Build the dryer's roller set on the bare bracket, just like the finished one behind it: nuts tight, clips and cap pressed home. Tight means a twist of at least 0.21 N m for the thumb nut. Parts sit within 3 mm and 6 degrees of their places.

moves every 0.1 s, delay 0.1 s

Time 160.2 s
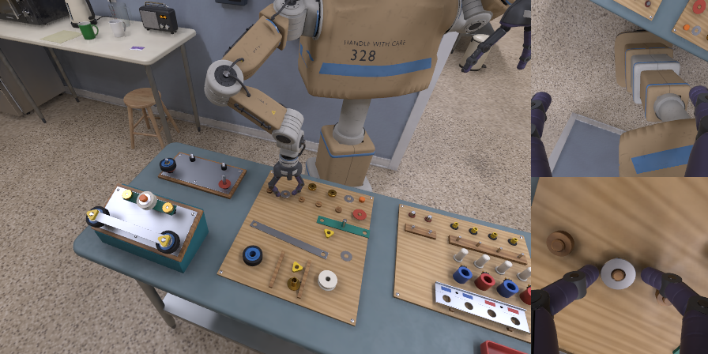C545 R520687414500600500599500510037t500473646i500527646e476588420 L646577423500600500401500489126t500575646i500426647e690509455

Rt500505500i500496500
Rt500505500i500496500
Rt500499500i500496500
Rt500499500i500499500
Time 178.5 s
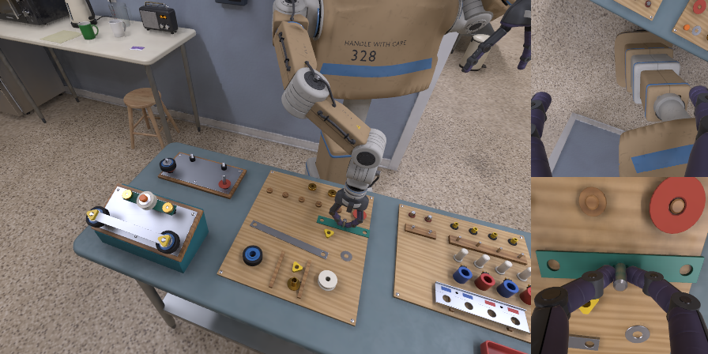C545 R564684381500600500593500464007t500488646i500512647e526585405 L646577423500600500401500489126t500575646i500426647e690509455

R499487501
R499483502e497488496
R498479505t500507497i500489495
R496477507t500508496i500487494
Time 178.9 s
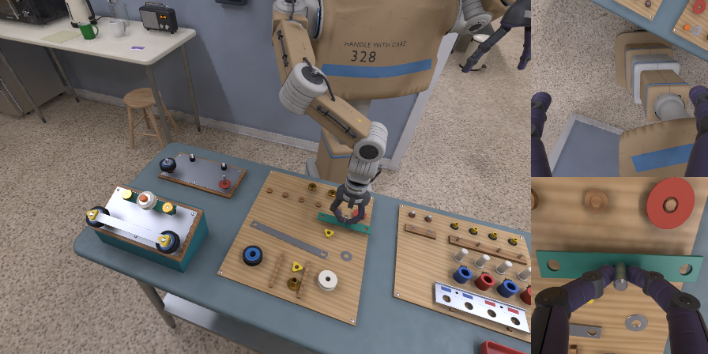C545 R564677382500600500593500464007t500488646i500512647e523581403 L646577423500600500401500489126t500575646i500426647e690510456

R492476511t500510496i500485494
R487477517t500511495i500484493
R481478521t500512495i500482492
R475482524t500513494i500480491
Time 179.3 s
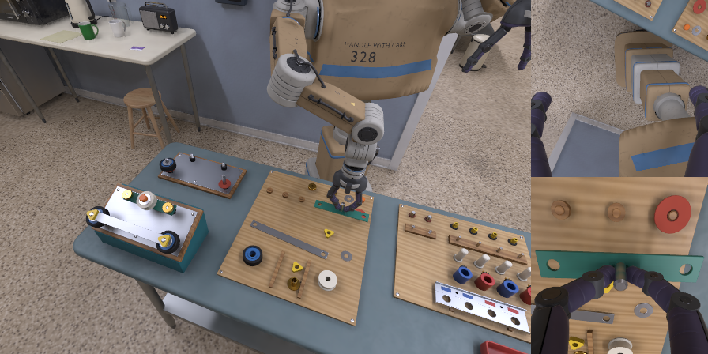C545 R559669388500600499593500464006t500489646i500512647e513575402 L646577423500600500401500489126t500575646i500426647e690510456

R470486525e468488503
R467491525e468485505
R465492524
R464493523
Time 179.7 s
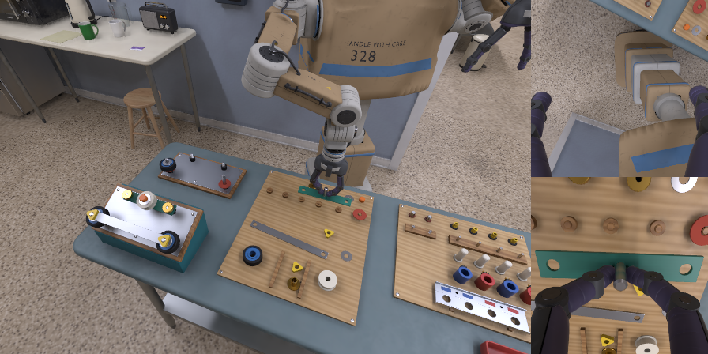C545 R543664400500600499593500464006t500489646i500512647e498570405 L646577423500600500401500489126t500575646i500426647e690509455

R464494521e466494512
R463494521
R463495522
R464497522
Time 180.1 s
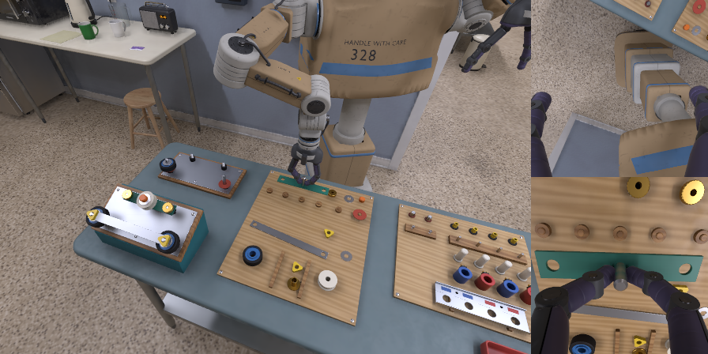C545 R526663409500600500593500464006t500489646i500512647e482568412 L646577423500600500401500489126t500575646i500426647e691509455

R463497523
R463498522
R464499522
R465499522
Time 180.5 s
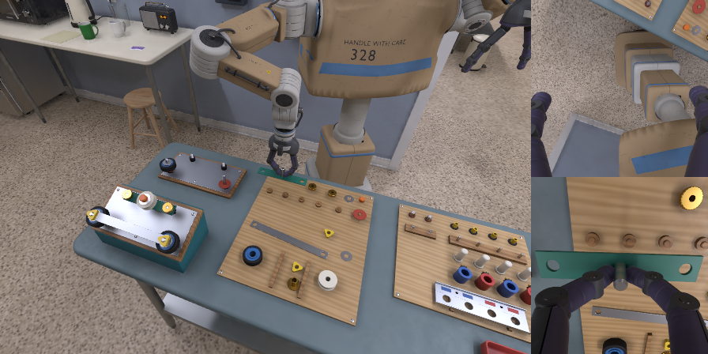C545 R512662417500600500593500464006t500489646i500512647e466569425 L646577423500600500401500489126t500575646i500426647e691509455

R466499522
R466499522
R465499523
R466499523
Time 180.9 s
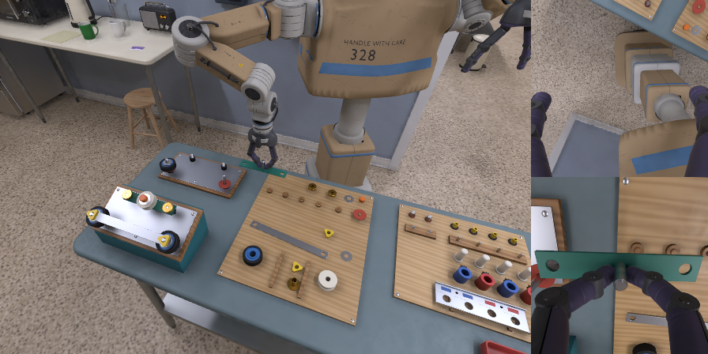C545 R495663428500600500593500464006t500489646i500512647e453569444 L646577423500600500401500489126t500575646i500426647e690509455

R465499524
R466499524e485503555
R466499523
R465499522
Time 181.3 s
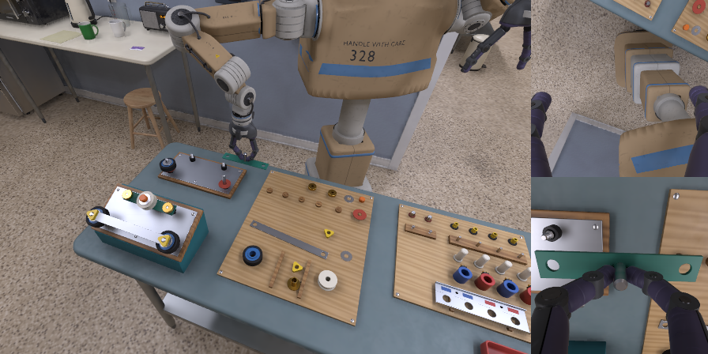C545 R479663438500600500593500464006t500489646i500512647e446570469 L646577423500600500401500489126t500575646i500426647e690510456

R464500521
R464500520e503502545
R464500519
R466501516
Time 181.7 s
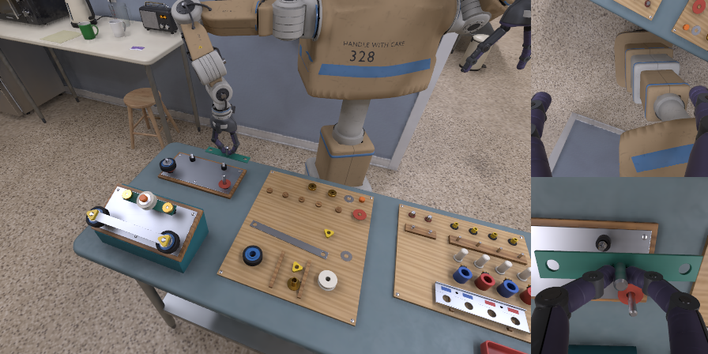C545 R465664445500600500593500464006t500489646i500512647e448570489 L646577423500600500401500489126t500575646i500426647e690510455

R468503514
R471505512
R477507510
R481508508
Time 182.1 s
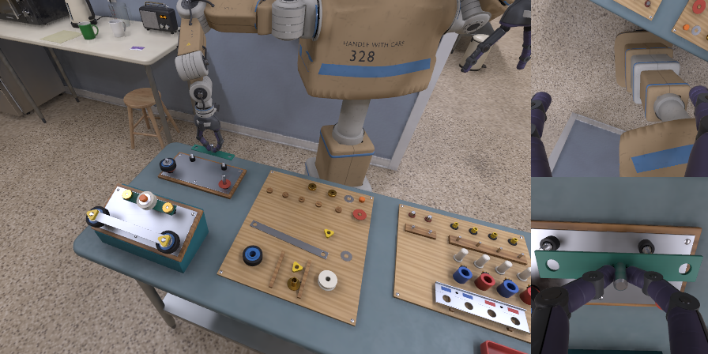C545 R451668451500600500593500464006t500489646i500512647e449569495 L646577423500600500401500489126t500575646i500426647e690510455

R487509506e501505502
R492510504
R496508503
R498505502
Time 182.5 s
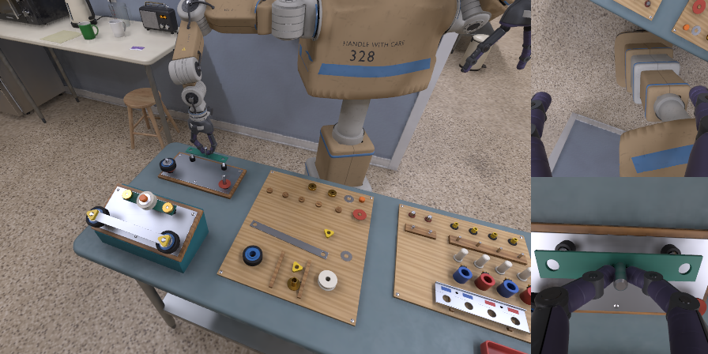C545 R447672452500600500593500464006t500489646i500512647e449570495 L646577423500600500401500489126t500575646i500426647e690510455

hold
hold
hold
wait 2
R503498501
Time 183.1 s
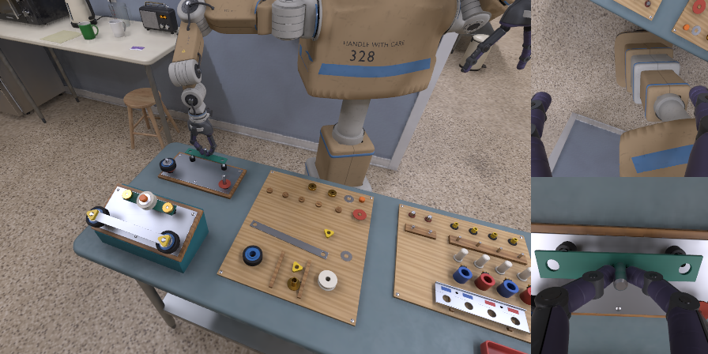C545 R447673452500600500593500464006t500489646i500512647e449571495 L646577423500600500401500489126t500575646i500426647e690510455

hold
hold
hold
R501499501
R501501501
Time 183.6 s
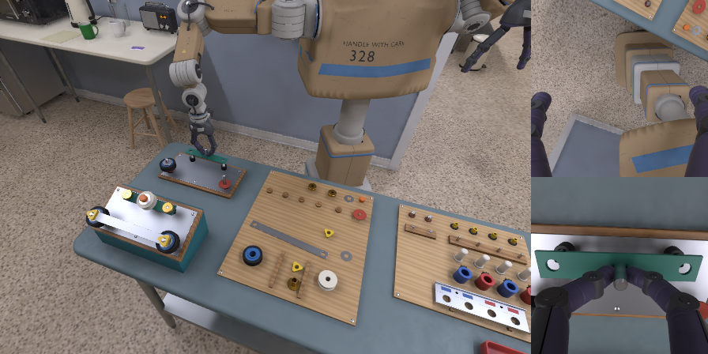C545 R447673452500600500593500464006t500489646i500512647e449571495 L646577423500600500401500489126t500575646i500426647e690510455

R500502502
R500501502
R501501501
R501501501
